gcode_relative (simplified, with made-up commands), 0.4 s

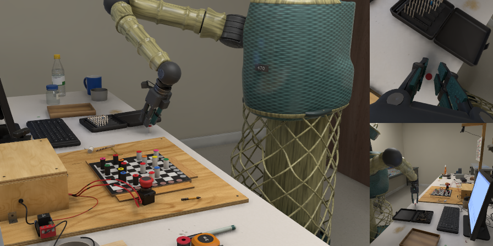R 511 -314 44, -1 -50 -86, -100 1 0, 26. Camera 1755 967 562, -72 -63 -29, -66 75 1

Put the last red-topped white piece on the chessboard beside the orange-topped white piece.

G91 G1 X0.5 Y0.1 Z-8.5
